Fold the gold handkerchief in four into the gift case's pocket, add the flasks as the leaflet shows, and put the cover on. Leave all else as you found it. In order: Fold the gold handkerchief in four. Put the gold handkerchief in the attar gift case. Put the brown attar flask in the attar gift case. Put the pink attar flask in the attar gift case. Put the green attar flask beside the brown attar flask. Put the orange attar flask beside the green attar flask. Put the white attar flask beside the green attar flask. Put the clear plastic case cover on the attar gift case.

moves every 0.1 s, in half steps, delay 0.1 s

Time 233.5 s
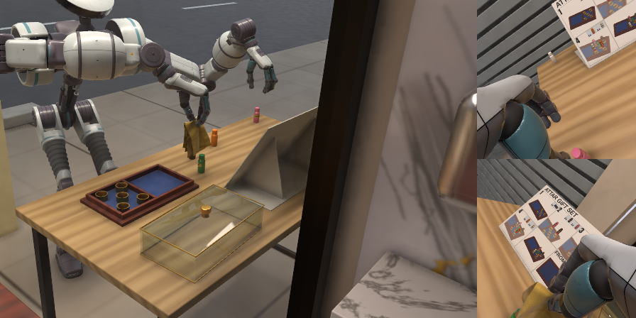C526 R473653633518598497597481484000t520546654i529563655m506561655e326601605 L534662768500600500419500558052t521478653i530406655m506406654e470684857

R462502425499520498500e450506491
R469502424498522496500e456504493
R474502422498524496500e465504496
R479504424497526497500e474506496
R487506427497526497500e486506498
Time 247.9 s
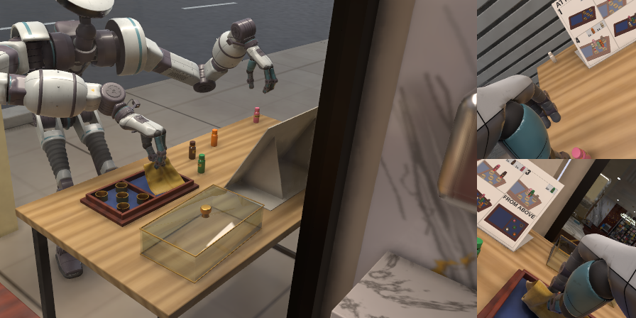C526 R446682612529594481579466449000t520546654i529563655m506561655e300621601 L534662768500600500419500558052t521478653i530406655m506406654e470684857

R483518512500490500500e478504501
R484518509500490500500e477508502
R486518508502492499500e481508502
R486524508502494499500
R486526508500494500500
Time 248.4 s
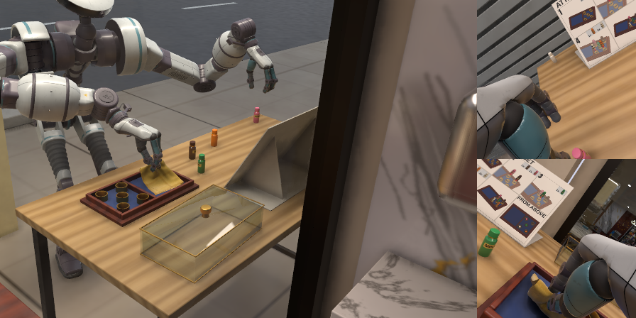C526 R442687615530594484582466455000t520546654i529563655m506561655e295624601 L533662768500600500419500558052t521478653i530406655m506406654e470684857

R489520505500494500500
R491520504
R493516505
R495512504500498500500
hold
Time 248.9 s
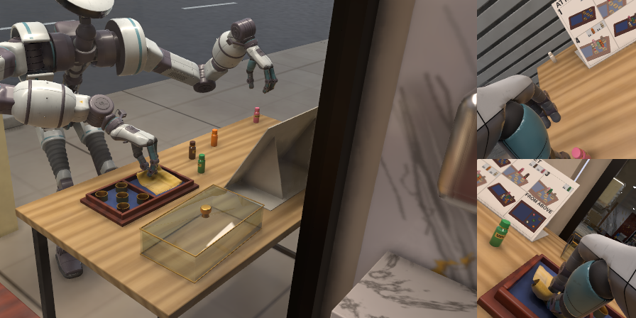C526 R440692616531594485584466458000t520546654i529563655m506561655e293627601 L534662768500600500419500558052t521478653i530406655m506406654e470684857

hold
hold
R500498500t503520493i500487495m500496497
R502496499t502507497i500503500m499507499
R502492499t501492499i500514500m499518501
R500490500t500486499i499518500m500515500
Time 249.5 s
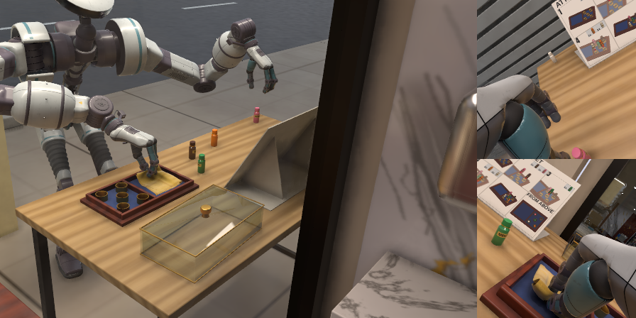C526 R440692616531594485584466458000t521547653i530566656m506564654e293626601 L534662768500600500419500558052t521478653i530406655m506406654e470684857

R496488502t500483501i500518499m500516501
R495488502t500491501i500509500
R495488502t500498500m500505500
R495488502
R496488502501500502500e498482501
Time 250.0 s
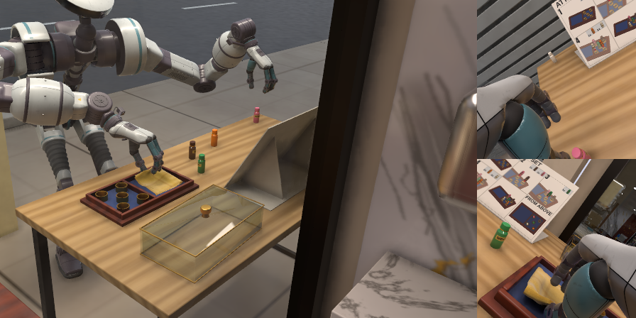C526 R439689617531594485584465458031t521532653i530584655m506583655e291625601 L534662768500600500419500558052t521478653i530406655m506406654e470684857

R496488502
R497486503501500502500
R497486503502500504500
R498486501
R498488501501500502500
